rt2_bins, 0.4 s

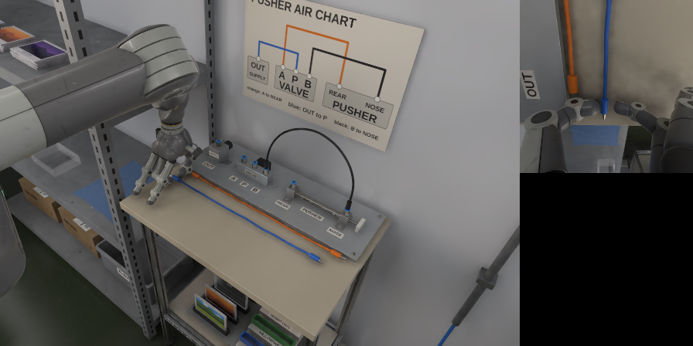R 573 252 8, -4 -1 -100, -96 -28 4, 22, tips 0 -24 158, 30 122 159, 0 22 160, -30 123 159. Camera 207 -579 752, 50 60 -63, 79 -61 5

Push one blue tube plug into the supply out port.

0 124 127 123 128 128 135 217 128 128 128 128 128 128 128 128 128 128 128 128
